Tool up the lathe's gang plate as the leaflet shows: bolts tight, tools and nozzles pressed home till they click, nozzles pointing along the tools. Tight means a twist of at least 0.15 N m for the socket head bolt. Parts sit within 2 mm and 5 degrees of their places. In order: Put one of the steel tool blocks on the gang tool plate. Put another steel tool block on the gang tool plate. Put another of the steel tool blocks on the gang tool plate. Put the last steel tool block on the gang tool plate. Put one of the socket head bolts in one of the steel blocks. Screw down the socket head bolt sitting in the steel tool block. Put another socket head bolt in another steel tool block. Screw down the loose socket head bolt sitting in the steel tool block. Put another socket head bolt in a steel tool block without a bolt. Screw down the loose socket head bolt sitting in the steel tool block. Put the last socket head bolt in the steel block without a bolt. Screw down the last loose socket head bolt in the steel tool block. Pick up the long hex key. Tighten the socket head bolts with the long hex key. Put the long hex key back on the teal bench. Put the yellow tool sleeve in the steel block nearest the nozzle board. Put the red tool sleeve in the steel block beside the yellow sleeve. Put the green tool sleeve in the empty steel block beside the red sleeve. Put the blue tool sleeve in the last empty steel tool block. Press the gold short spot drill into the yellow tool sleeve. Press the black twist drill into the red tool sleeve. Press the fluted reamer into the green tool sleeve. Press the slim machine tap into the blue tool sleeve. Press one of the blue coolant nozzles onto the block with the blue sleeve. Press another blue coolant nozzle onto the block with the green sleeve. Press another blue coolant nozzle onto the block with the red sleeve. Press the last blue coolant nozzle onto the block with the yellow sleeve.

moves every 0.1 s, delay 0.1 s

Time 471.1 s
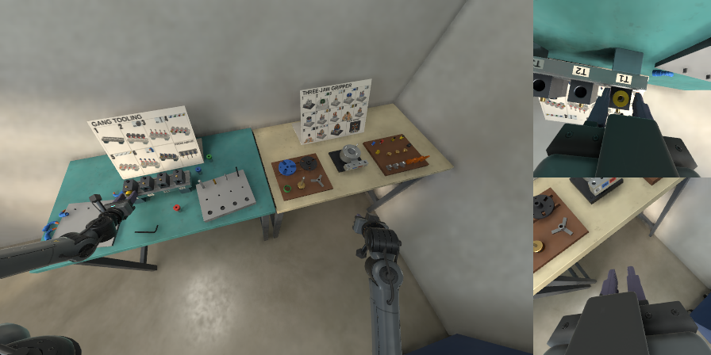C560 R600675305526579556595489471020e573652187 L350683334478550584403500475042e357579245 E515560

L509490480497498495516
L518492483494496485500
L524496491491493477500
L527500496489492473500
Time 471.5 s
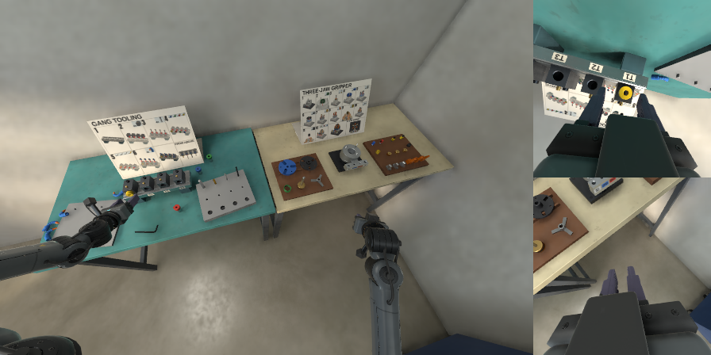C560 R600675305526579556595489471020e573652187 L355680327482558580406513470058e355572242 E515560

L527501498488492472500
L527501498487491473500
L526501498486489474500
L526501498485488475500
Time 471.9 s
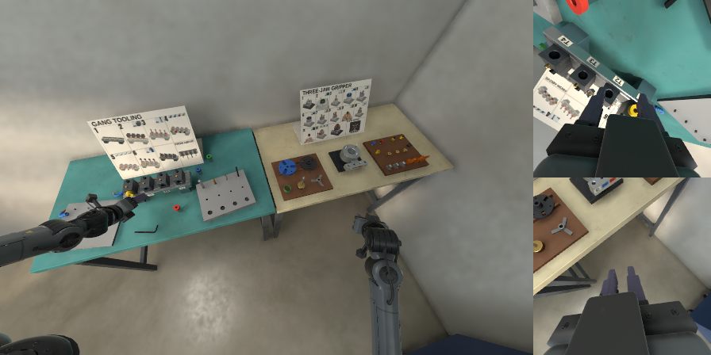C560 R600675305526579556595489471020e573652187 L367680326500575566423542452058e355565239 E515560

L524500498486489478500
L519500498488492484500
L516501499489492486500
L519501499486490485500
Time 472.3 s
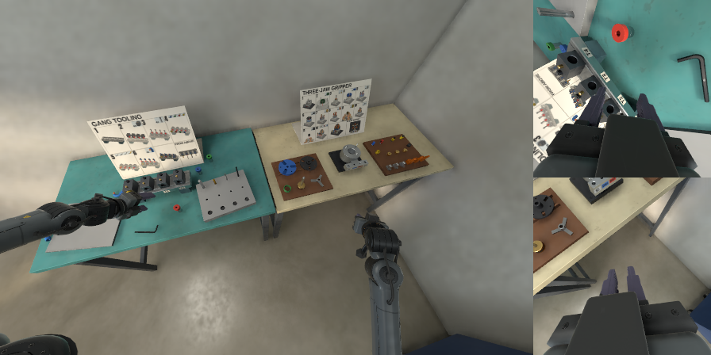C560 R600675305526579556595489471020e573652187 L377680325515585551446550433058e355565240 E515560

L523500498483488483500
L525499497481487482500
L525499497479486483500
L526499497478486484500
